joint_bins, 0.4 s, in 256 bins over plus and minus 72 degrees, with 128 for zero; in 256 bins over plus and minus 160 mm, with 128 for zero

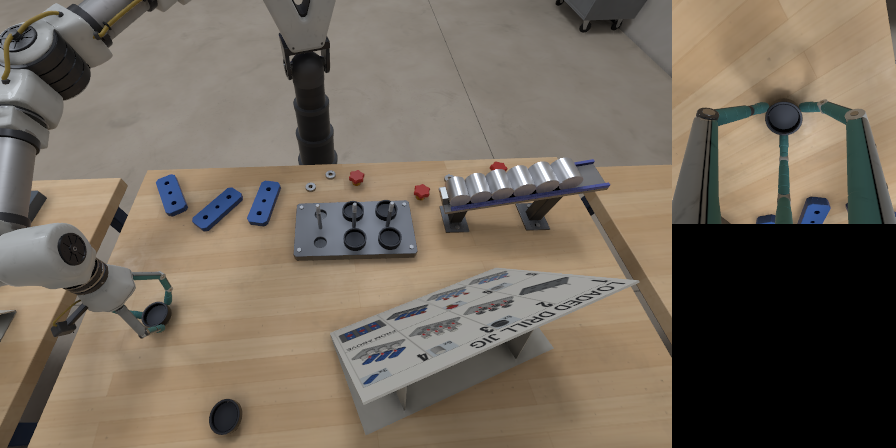R joints 74 55 -87 52 -91 76 -21, 607 -494 22, 0 0 -100, -96 -30 0, 51, tips 0 -32 199, 28 16 199, -27 15 198. Torso joints 432. Base. Camera 907 -147 679, -53 12 -84, 26 96 -3

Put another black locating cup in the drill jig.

131 129 128 131 127 131 129 51 128 132 126 123 124 126 134 125 126 128 128 128 128
